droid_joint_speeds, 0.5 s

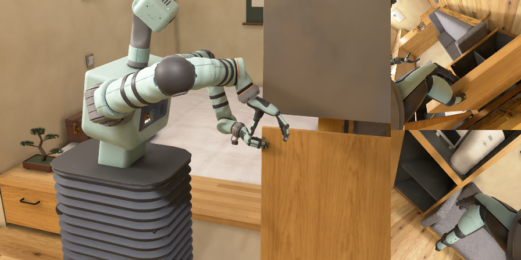R joints 119 51 -87 116 100 -93 123, 497 -39 1002, 0 0 -100, 100 0 0, 81, tips 13 -10 103, 18 89 104, 3 89 105. L joints -10 91 -51 93 -97 -75 126, 339 515 750, 95 23 -21, -24 97 0, 19, tips 12 -24 104, 18 -55 106, 3 -56 106. Torso joints 183. Camera 844 -1333 1493, -38 86 -33, 92 39 -3

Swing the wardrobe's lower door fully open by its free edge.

[0.00, 0.01, 0.00, 0.00, 0.00, 0.00, 0.00, 0.00, 0.000, 0.000, 0.000, 0.000, 0.000, 0.000, 0.000, 0.000, 0.000, -0.39, 0.04, 0.05, 0.41, 0.47, -0.23, -0.43, 0.21, 0.002, 0.046, 0.000, -0.001, -0.050, -0.002, 0.001, -0.048, -0.002, 0.000]
